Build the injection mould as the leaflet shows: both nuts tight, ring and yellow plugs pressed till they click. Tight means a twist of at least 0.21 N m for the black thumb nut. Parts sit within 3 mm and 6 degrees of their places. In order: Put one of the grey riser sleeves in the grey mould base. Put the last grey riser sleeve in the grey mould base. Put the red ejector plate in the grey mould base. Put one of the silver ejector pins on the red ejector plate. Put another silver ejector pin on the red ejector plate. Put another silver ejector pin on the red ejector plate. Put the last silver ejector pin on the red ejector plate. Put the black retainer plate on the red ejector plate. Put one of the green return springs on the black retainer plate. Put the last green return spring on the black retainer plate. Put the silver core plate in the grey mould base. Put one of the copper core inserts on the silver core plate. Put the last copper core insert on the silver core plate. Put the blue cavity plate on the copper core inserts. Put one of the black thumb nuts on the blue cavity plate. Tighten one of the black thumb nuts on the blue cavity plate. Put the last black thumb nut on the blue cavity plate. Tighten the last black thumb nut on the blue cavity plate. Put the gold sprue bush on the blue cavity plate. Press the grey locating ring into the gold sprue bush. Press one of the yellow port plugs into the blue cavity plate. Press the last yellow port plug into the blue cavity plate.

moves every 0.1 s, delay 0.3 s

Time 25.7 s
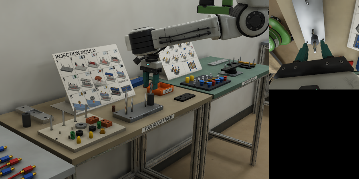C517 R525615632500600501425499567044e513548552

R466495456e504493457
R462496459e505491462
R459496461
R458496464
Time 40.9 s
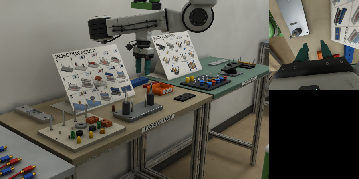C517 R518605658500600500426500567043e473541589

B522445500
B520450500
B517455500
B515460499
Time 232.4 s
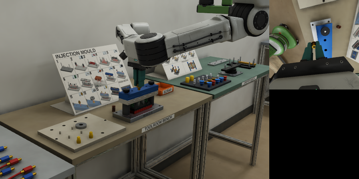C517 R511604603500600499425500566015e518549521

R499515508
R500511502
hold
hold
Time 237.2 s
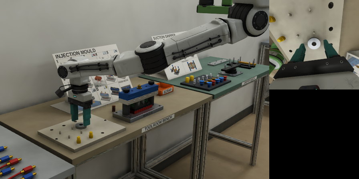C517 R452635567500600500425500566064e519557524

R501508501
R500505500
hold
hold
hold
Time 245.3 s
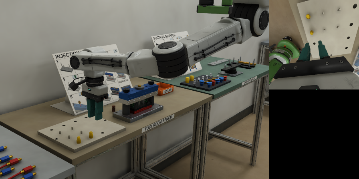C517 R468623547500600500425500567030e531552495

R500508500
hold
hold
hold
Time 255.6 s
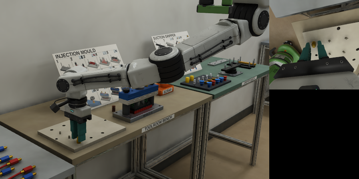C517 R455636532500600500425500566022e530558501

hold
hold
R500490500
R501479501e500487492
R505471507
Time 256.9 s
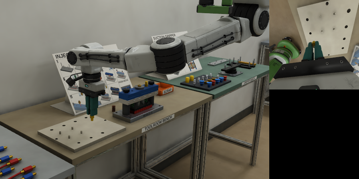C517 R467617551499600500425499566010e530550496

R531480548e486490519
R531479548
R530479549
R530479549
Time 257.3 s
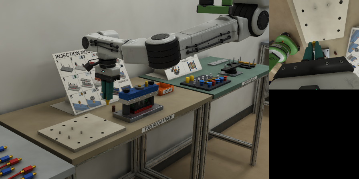C517 R481608572499600500425499566010e526547501

R530480548
R528481544e486491534
R525486538e488490532
R517499527e493499524
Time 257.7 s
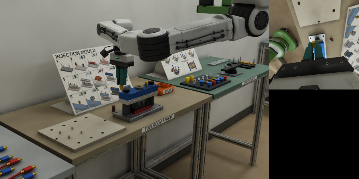C517 R494599593500600500425499566010e520545512

R510513517
R505522507
R502523502
R500514500
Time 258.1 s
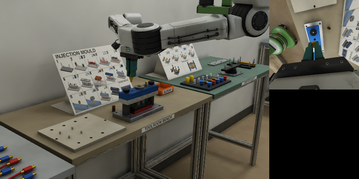C517 R503596607500600500425500566010e515542525

hold
hold
R500500500
R500501500
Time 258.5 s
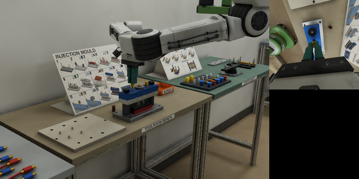C517 R504604609500600500425500566010e516547527

R500506500
R500511499
R500512499
R500511500
R500510500
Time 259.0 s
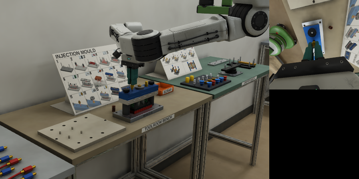C517 R504606609500600500425500566010e516548527

R500509500
R500511500
R500514500
R500513499
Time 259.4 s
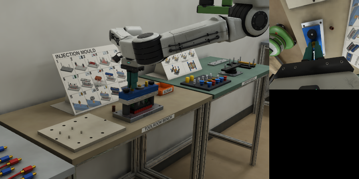C517 R504609609500600501425500566010e516550527

R500513499
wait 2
R500505500
R500499500
R500497499
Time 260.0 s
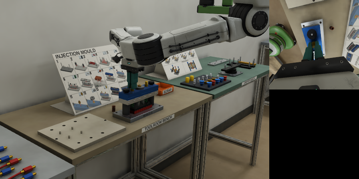C517 R504610609500600501425499566010e517551527

hold
hold
R500497500499500500510
hold
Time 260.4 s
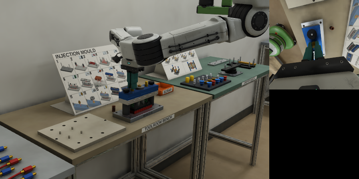C517 R504610609500600501425499566010e517551527

hold
hold
hold
hold
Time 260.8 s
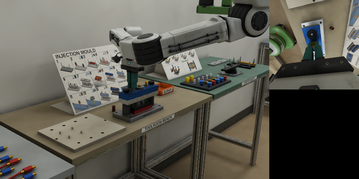C517 R504610609500600500425500566016e516551527

R500496500
R500488500e498491499
R502477499e497485498
R505468497e497482496
R510464493e498482493
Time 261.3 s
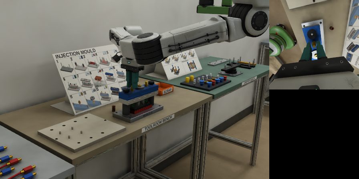C517 R504609609500600500425500566020e516550527

R517463490e499482490
R519469489
R515477491
R509487495
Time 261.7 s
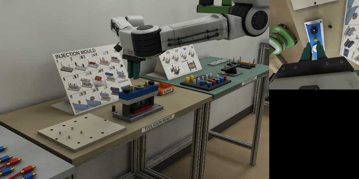C517 R506596607500600500425500566020e515543525

R504494498
hold
hold
hold
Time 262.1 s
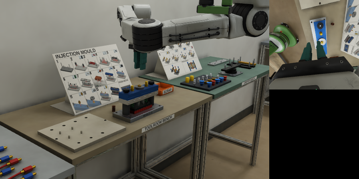C517 R512586603499600500425499566020e515538522

hold
hold
hold
R500500500
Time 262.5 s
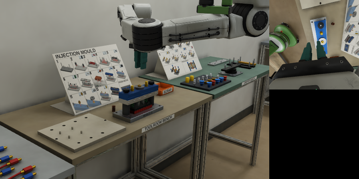C517 R512585603500600500425500566020e515538522

hold
hold
hold
hold
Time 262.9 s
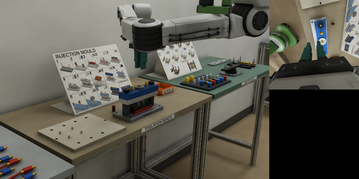C517 R512585603500600500425500566020e515538522

done
